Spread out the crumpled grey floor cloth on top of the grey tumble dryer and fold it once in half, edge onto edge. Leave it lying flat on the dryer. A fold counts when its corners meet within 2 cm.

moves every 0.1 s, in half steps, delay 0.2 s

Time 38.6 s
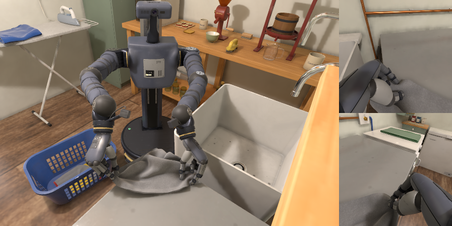C539 R462641341539588474451496413000t517535625i517551626m506545563r490543556l478541551e420615447 L522652346470581449415502553008t517471625i516439626m506456574r490460566l479461559e541623461

Lt498493499i501507499
Lt498493499i501506499
hold
Lt498498499i501506498
Lt498491497i501508497
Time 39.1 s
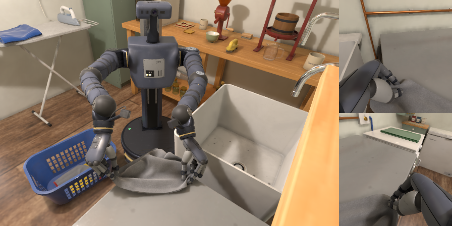C539 R462641341539588474451496413000t517535625i517551626m506545563r490543556l478541551e420615447 L522652346470581449415502553000t517465625i516446626m506456574r490460566l479461559e541623461

Lt500483494i503516494m500500497r500500497l500500498
Lt500475491i504523490l501500497
Lm500500497r500500497
Lt500475490i502523489m500500497r500500497l501499497
Lm500500497r500500497
Lm500500497l500500498
Lm500500497r500500497l500500498
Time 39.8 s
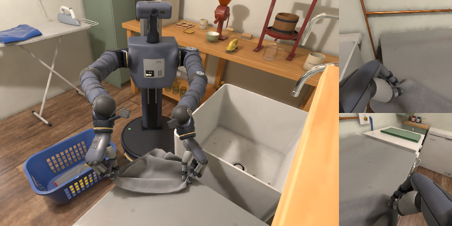C539 R462641341539588474451496413000t517535625i517551626m506545563r490543556l478541551e420615447 L522652346470581449415502553000t517464625i517448626m506456569r490460561l479460555e541623461

Lm500500497l500500498
L500498500m500500497r500499497l500499498
L500486502m500500497l500499498
L498472502
L497460504m500499498r500499499
L497460506l500499499
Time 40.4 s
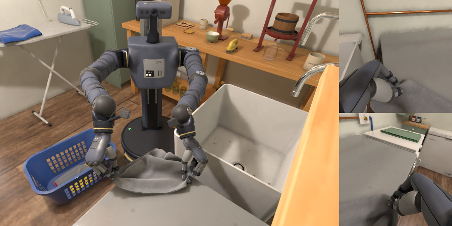C539 R462642341539588474451497413000t517535625i517551626m506545563r490543556l478541551e420615447 L522649346470581449415502553000t517464625i517448626m506456564r490459557l478459552e541621461

L497466504
L500476502r499499499
hold
Lr499499499
hold
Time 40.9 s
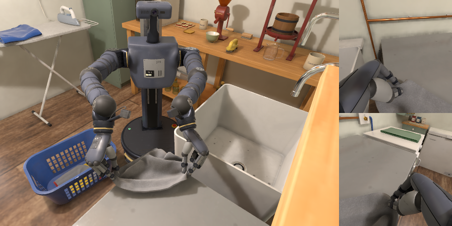C539 R462641341539588474451497413000t517535625i517551626m506545563r490543556l478541551e420615447 L522642347470581449416502553000t517464625i517448626m506455563r490458556l478458551e540617461

hold
Lr500499500
R500496502500498502500 L500494500498502498500
R500484502497494504500 L502482502499510494500
R502470502495488505500 L503468505500516488500
R502456502493484507500 L505456507498524484500
R499450504493482509500 L503450507497528479500
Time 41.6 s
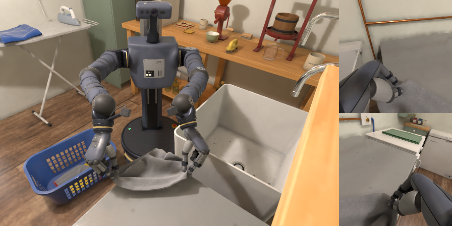C539 R462638341538589474455494411000t517535625i517551626m506545563r490543556l478541551e419614447 L522638348471582451419507559000t517464625i517448626m506455563r490457556l478458551e542616462

R499448504492482511500 L505448507497530479500e531472507
R502448502490480511500 L503446507497530479500
R502448502490480511500 L505444509497530479500
R499444504490480511500 L503444509499530480500
R499442504490480511500 L505442509499530478500
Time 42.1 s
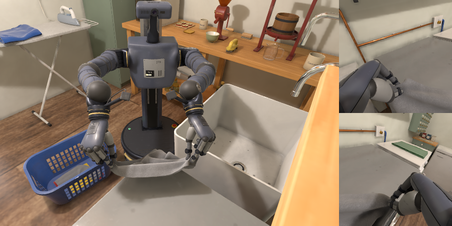C539 R462625342534590474472483405000t517535625i517551626m506545563r490543556l478541551e419609448 L523625350475586456441522578000t518464625i517448626m506455563r490457556l478458551e550610463

R501434508491482509500 L504432511497528479500
R500416516489488508500 L506418517492520483500
R501404522487492506500 L505404523490512488500
R500398526487496504500e499450518 L502400529489506492500
R500402526490500502500 L502400529491502495500
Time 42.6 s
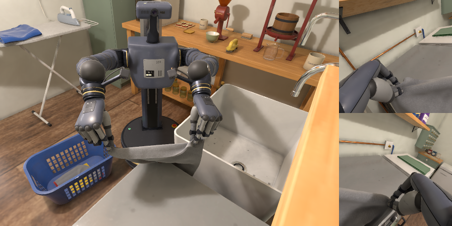C539 R462604345531590470488472405000t518536625i517551626m506545563r490543556l478541551e420601450 L525605353481588457463534586000t518464625i517448626m506455563r490457556l478458551e552601466

R500404526490500500500 L502404527491500495500
R498414524490500500500 L503416523490498497500e493454517
R497436518492500501500 L502436516492498497500
R499460510 L502458512
R499482504 L501482504
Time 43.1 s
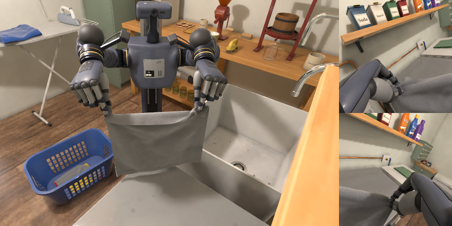C539 R462581351530587461488463408000t518536625i517551626m506545563r490543556l478541551e422590455 L525581360484585449465543583000t518464625i517448626m506455563r490457556l478458551e550590470

hold
hold
hold
hold
hold
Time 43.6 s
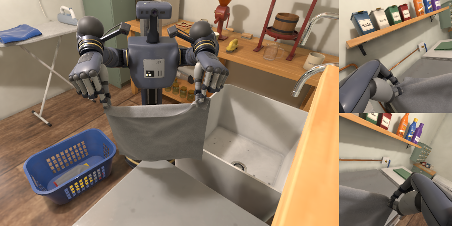C539 R462579352530587461489463408000t518536625i517551626m506545563r490543556l478541551e423588456 L525579360484585449465543583000t519464625i517448626m506455563r490457556l478458551e549589471

hold
hold
hold
hold
hold
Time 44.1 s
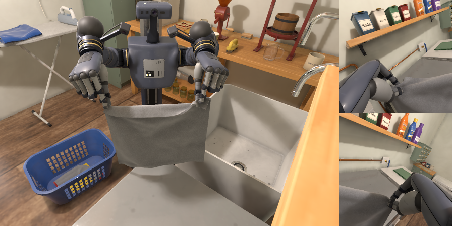C539 R462579352530587461488463408000t518536625i517551626m506545563r490543556l478541551e423588456 L525579360484585449465543583000t519464625i517448626m506455563r490457556l478458551e549589471

hold
hold
hold
hold
hold
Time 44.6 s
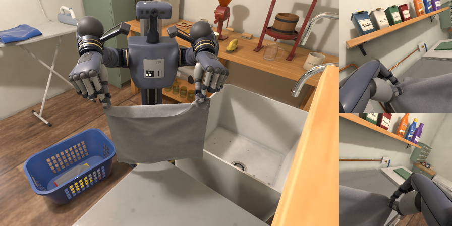C539 R462579352530587461488463408000t518536625i517551626m506545563r490543556l478541551e423588456 L525579360484585449465543583000t519464625i517448626m506455563r490457556l478458551e549589471

hold
hold
hold
hold
hold
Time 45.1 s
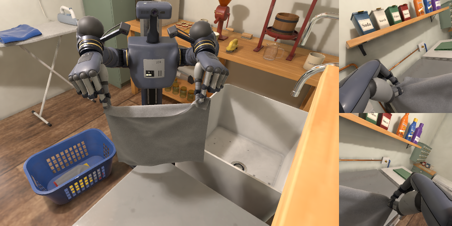C539 R462579352530587461488463408000t518536625i517551626m506545563r490543556l478541551e423588456 L525579360484585449465543583000t519464625i517448626m506455563r490457556l478458551e549589471

hold
hold
hold
hold
hold
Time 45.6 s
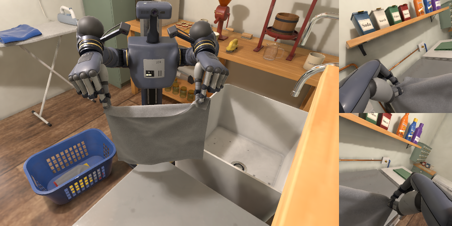C539 R462579352530587461488463408000t518536625i517551626m506545563r490543556l478541551e423588456 L525579360484585449465543583000t519464625i517448626m506455563r490457556l478458551e549589471

hold
hold
hold
hold
hold
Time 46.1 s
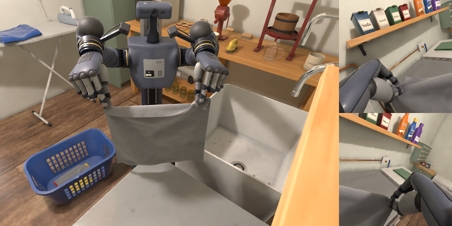C539 R462579352530587461488463408000t518536625i517551626m506545563r490543556l478541551e423588456 L525579360484585449465543583000t519464625i517448626m506455563r490457556l478458551e549589471

hold
hold
hold
hold
hold
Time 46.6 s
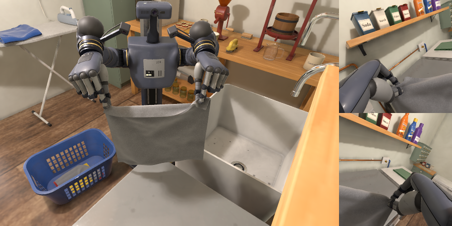C539 R462579352530587461488463408000t518536625i517551626m506545563r490543556l478541551e423588456 L525579360484585449465543583000t519464625i517448626m506455563r490457556l478458551e549589471

hold
hold
hold
hold
hold
hold
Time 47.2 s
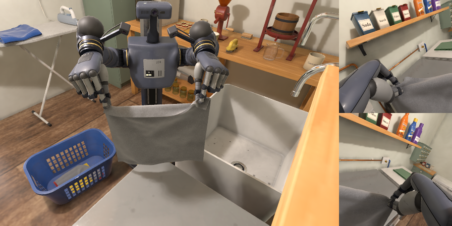C539 R462579352530587461488463408000t518536625i517551626m506545563r490543556l478541551e423588456 L525579360484585449465543583000t519464625i517448626m506455563r490457556l478458551e549589471

hold
hold
hold
hold
hold
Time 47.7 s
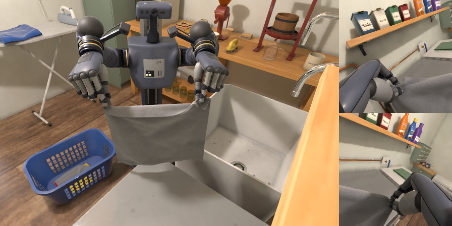C539 R462579352530587461488463408000t518536625i517551626m506545563r490543556l478541551e423588456 L525579360484585449465543583000t519464625i517448626m506455563r490457556l478458551e549589471

R495516495490502500500 L497516495496502497500
R492536489481500503500 L492536489492502497500
R492556474479498505500 L494554475491504495500
R497562465479498505500 L499562464487506494500
R504564460479498505500 L506564458485508492500
R508562459481496505500e490538488 L508564459483510491500
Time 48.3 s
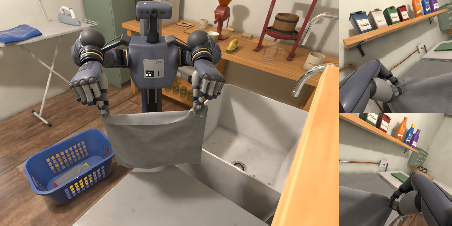C539 R461587348528583451490452413000t518536625i517551626m506545563r490543556l478541551e411597453 L524587356486582445468549581000t519464625i517448626m506455563r490457556l478458551e555596469

R507562456481496505500e500534488 L507562456483510491500
R505562454481496505500 L509562455483510491500
R507562455481496505500 L509562455483510489500
R507562455481498505500 L509562455483510489500
R507562456483498506500 L509562457483510491500
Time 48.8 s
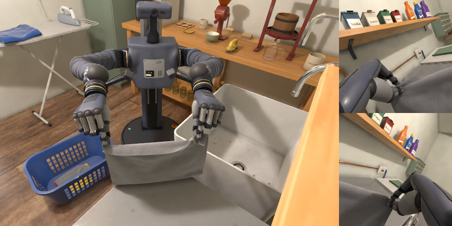C539 R462603336526574438495437423000t518536625i517552626m506545563r490543556l478541551e412607450 L525603344486574434480563575000t519464625i517448626m506455563r490457556l478458551e557608465

R504564458483498504500 L508564459485510492500
R503568468485498504500 L507568467487508494500
R503572478 L505570479
R501570494498500500500 L503570494500500500500
R497564508507502497500 L501564506506496503500e518528499
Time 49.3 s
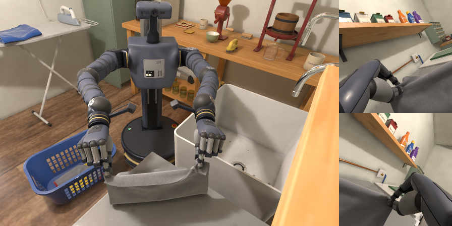C539 R464620325524566429499427432000t518536625i517552626m506545563r490543556l478541551e417620447 L527620334485566426490573567000t519463625i517448626m506455563r490457556l478458551e551620462

R493550517515504496500 L499550518513490506500
R494534525519504495500 L498536528519488509500
R494530529521504493500e471490506 L497530532521488511500
R494528529523502493500e473488506 L498528530521486511500
R492528529525504494500 L498528528523486511500
